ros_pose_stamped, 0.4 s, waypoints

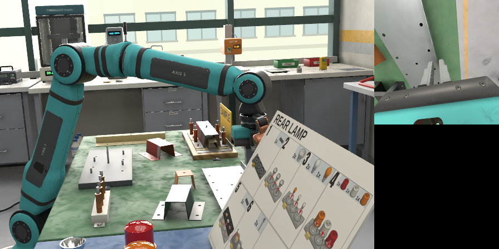R 816 -172 54, 0 -1 -100, 96 29 0, 14. Camera 869 -1365 442, -18 96 -21, 98 18 -4
pose: {position: {x: 0.8158, y: -0.1721, z: 0.0538}, orientation: {x: 0.595, y: 0.804, z: -0.002, w: 0.002}}
gripper: {position: 0.0140}

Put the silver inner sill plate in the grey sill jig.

pose: {position: {x: 0.8167, y: -0.1720, z: 0.0269}, orientation: {x: 0.595, y: 0.804, z: -0.002, w: 0.002}}
